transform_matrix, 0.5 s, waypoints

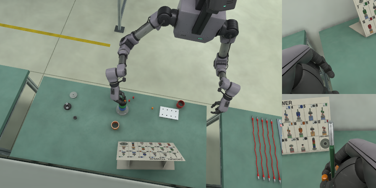R 545 -389 199, 2 59 -80, 97 -20 -12, 2, tips 15 33 125, 21 56 126, 5 44 68, -12 41 60, -27 39 55. L 469 279 160, -1 -30 -95, -99 -10 4, 14, tips 15 -26 125, 22 -67 126, 5 -43 74, -11 -40 66, -27 -37 59. Base. Camera 1042 -317 1452, -42 3 -91, -15 98 10
right matrix: 0.231 0.973 0.017 0.545 0.780 -0.196 0.594 -0.389 0.581 -0.124 -0.804 0.199; gripper: 0.002; thumb: 0.015 0.033 0.125; index: 0.021 0.056 0.126; middle: 0.005 0.044 0.068; ring: -0.012 0.041 0.060; little: -0.027 0.039 0.055
left matrix: 0.105 -0.994 -0.007 0.469 -0.948 -0.098 -0.303 0.279 0.301 0.038 -0.953 0.160; gripper: 0.014; thumb: 0.015 -0.026 0.125; index: 0.022 -0.067 0.126; middle: 0.005 -0.043 0.074; ring: -0.011 -0.040 0.066; little: -0.027 -0.037 0.059
base: 0.000 0.000 0.000

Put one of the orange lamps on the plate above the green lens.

right matrix: 0.231 0.973 0.018 0.545 0.780 -0.196 0.594 -0.388 0.582 -0.123 -0.804 0.196; gripper: 0.000; thumb: 0.016 0.038 0.124; index: 0.021 0.052 0.124; middle: 0.005 0.044 0.069; ring: -0.011 0.041 0.060
left index: 0.023 -0.067 0.126
